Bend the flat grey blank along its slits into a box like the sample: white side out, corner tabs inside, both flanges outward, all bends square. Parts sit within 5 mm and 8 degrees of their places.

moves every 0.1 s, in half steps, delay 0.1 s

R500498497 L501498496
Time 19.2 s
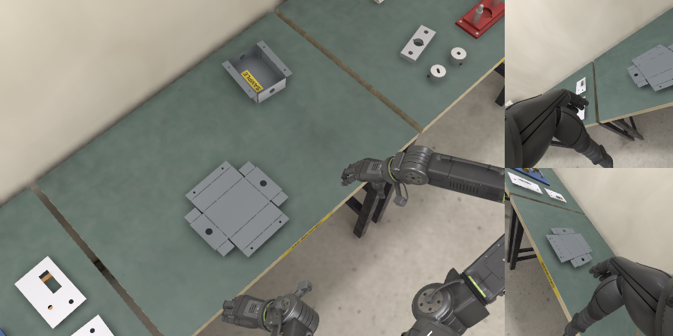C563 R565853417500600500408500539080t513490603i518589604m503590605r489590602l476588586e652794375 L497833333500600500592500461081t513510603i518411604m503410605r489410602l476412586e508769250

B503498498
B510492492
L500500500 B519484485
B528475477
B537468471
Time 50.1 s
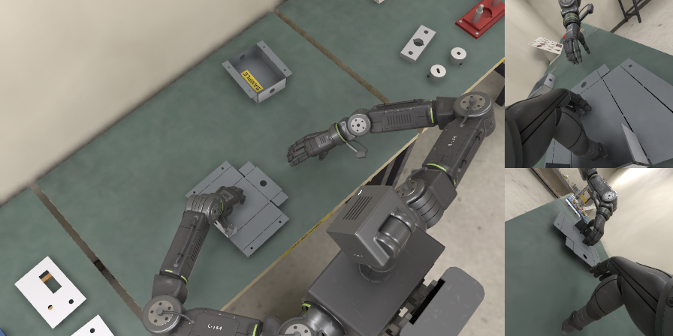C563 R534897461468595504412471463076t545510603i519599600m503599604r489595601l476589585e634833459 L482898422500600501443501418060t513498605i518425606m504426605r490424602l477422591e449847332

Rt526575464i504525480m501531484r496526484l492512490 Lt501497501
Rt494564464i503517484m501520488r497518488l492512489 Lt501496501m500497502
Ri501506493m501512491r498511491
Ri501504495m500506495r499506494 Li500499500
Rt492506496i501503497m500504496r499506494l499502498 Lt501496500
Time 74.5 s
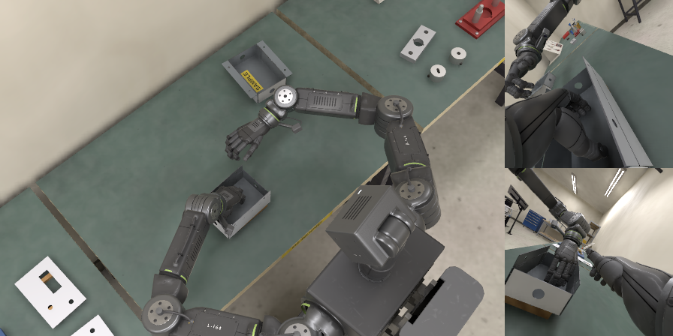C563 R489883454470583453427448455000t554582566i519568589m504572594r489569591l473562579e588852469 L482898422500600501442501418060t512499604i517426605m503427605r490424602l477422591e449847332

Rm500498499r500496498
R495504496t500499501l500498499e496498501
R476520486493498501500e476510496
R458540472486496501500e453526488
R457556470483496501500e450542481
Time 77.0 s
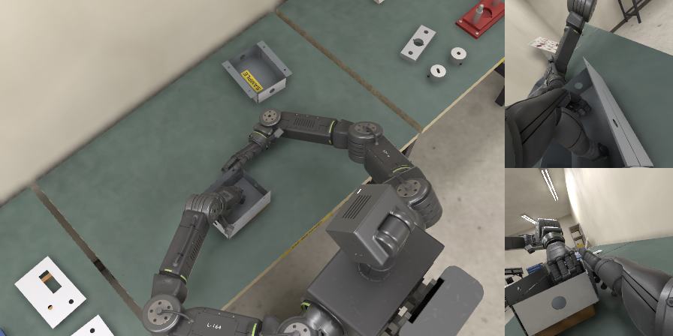C563 R488898444503533406404475488000t562575568i517572587m504571593r489565589l474557576e571868459 L482898422500600501442501418060t513499604i517426605m503427605r490424602l477422591e449846332

Rt480513496i504488502
Rt483511496i503487501
Rt482511496i503487501
Rt482510496i503486500
Rt482510497i503485500
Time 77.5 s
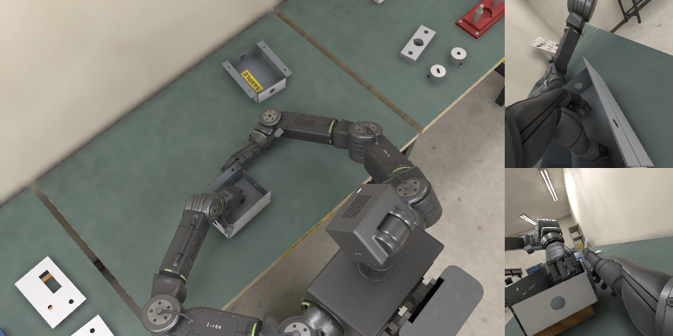C563 R488898444502533406404475489000t557579567i518572589m504571593r489565589l474557576e572868459 L482898422500600501442501418060t513499604i517426605m503427605r490424602l477422591e449846332

Rt482509497i503485499
Rt482509497i503484499
Ri503484498
Rt483508497i503483498
Ri503483497
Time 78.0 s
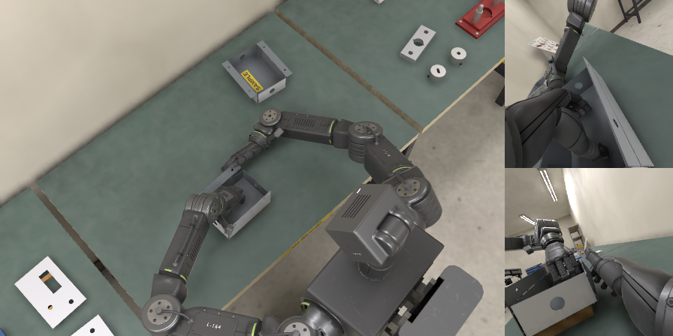C563 R488898445502533406404475489000t554581566i519571589m504571593r489565589l474557576e572868459 L482898422500600501442501418060t513499604i517426605m503427605r490424602l477422591e449846332

Ri503482497
Rt484507498i502482496
Ri502482496
Rt485506498i501482496 L499532493498500501500
R500498490500492500500t485506498i501482496
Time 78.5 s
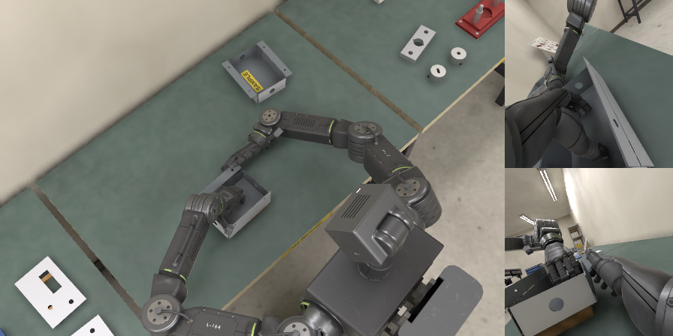C563 R488898445502533405404475489000t552582566i521568588m504571593r489565589l474557576e571868459 L482898422500600501442501418060t513499604i518426605m504427605r490424602l477422591e449846332

R495490496502492503500t486506498e482488503 L498532494
R493486498506494505500e485486507
R501488494506494505500
R507494489505496504500t491503499i500493499
R510500487t498500500i499496500
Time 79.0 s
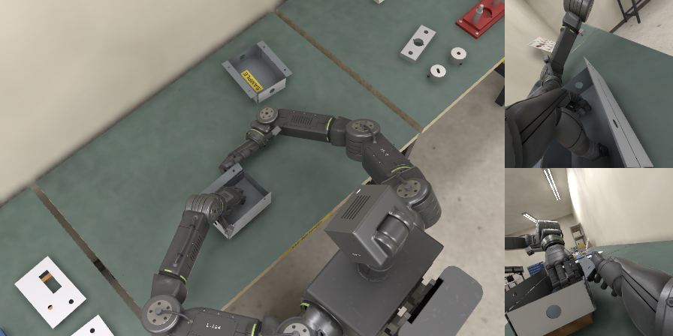C563 R487896444504535407405473486000t539587564i521555585m504571593r489565589l474557576e570866460 L482898422500600501442501418060t513499604i518425605m504426605r490424602l477422591e449847332

R511500489t505498501i500498501
R510500487t507498501i500501502
R509502488502498503500t513494502i500503503
Rt511494502i500505504 Li499500500
R496500498510498510500i500506505 Lt500496500i499501500
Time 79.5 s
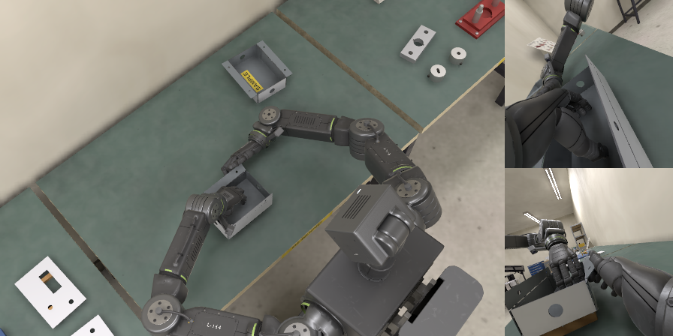C563 R489896444504536407405473486000t552581567i520557584m504571593r489565589l474557576e572866460 L482898422500600501442501419061t513499604i519425605m504426604r490424602l477422591e449847332

R483496511521500517500t505498501i501507506 Lt500495500
R471490525531500527500t502499500i501508505
R463482541536500530500i499509502 Lt500496501
R471474548537500532500i498505499
R490464546538500529500
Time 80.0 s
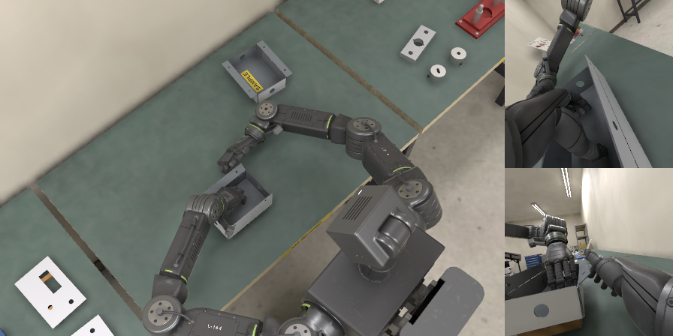C563 R484894449497553415410461479000t554580567i520568589m504571593r489565589l474557576e568864461 L482898422500600501442501419061t512499604i519425605m504426604r490424602l477422591e449847332

R511458540538502529500i499499499
R524454534538502529500e559468530 Li499501500
R531460524536500530500
R538470506536498530500
R542484485536496530500
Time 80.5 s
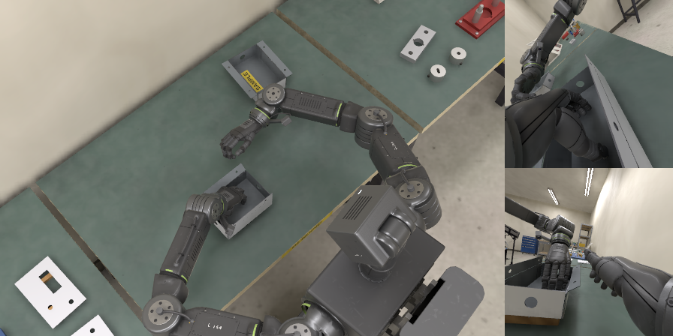C563 R488886456483571432420450467000t554580567i519567589m504571593r489565589l474557576e579858466 L482898422500600501442500419061t512499604i519425605m504426604r490424602l477422591e449847333

R547498466536496530500
R549508452536494530500
R551512445533492530500
R552514442533492530500e583494496
R550514441533492530500
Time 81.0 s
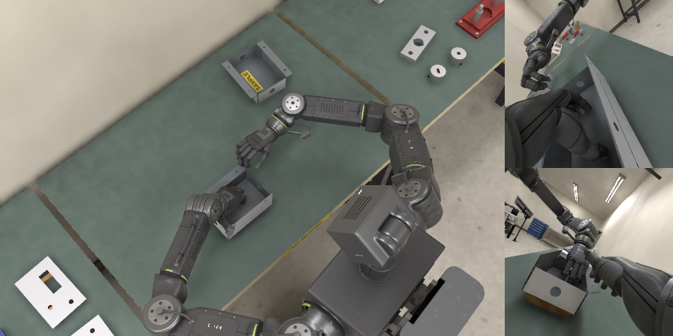C563 R498887448468581451434444450000t554580567i519567589m504571593r489565589l474557576e597858466 L482898422500600501442500419061t512499604i518425605m504426604r490424602l477422591e449847333

R537514433533494530500
R514514421532494528500
R495510425524496522500
R491506449514498515500
hold
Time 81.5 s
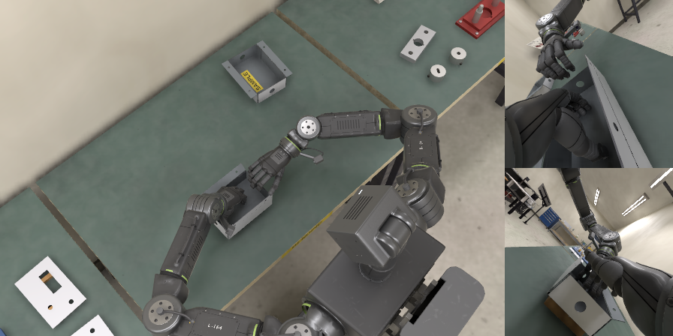C563 R502889434454583467446445437000t554580567i519567589m504571593r489565589l474557576e605858465 L482898422500600501442500419061t512499604i518425605m504426604r490424602l477422591e449847333

R496502495
hold
hold
R498528497499502498500
R499552493499504498500
R503574490500508500500
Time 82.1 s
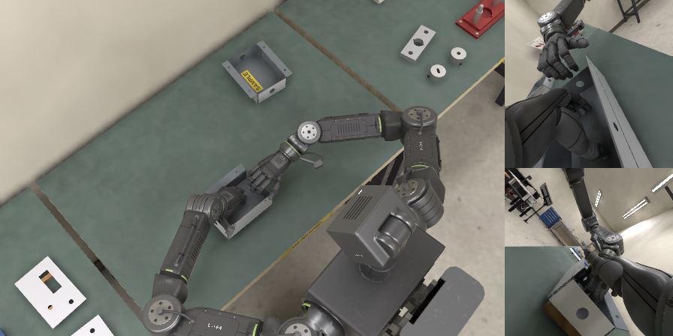C563 R502891433453582468446444437000t554580567i519567589m504571593r489565589l474557576e605860464 L482898422500600501442500419061t512499604i518425605m504426604r490424602l477422591e449847333

R501574492503508500500e507526487
R496550498513506510500e508516491
R491518505525502519500
R487494510534500527500
R487484513539500531500
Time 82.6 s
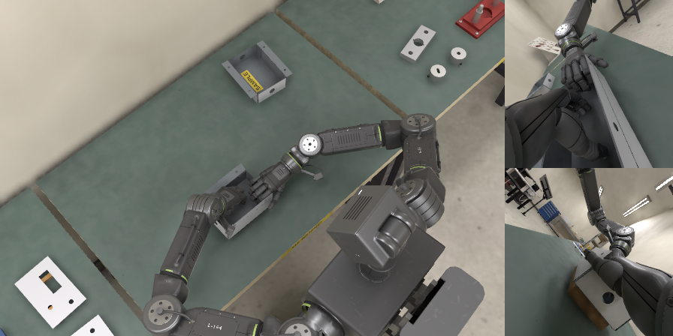C563 R501901432446581476447446435000t554580567i519567589m504571593r489565589l474557576e607863462 L482898422500600501442500419061t512499604i518425605m504426604r490424602l477422591e449847333

R487482513539500531500
R487482513539498531500
R489480511539498531500
R487480510537498532500t499501500
R491478507537498532500
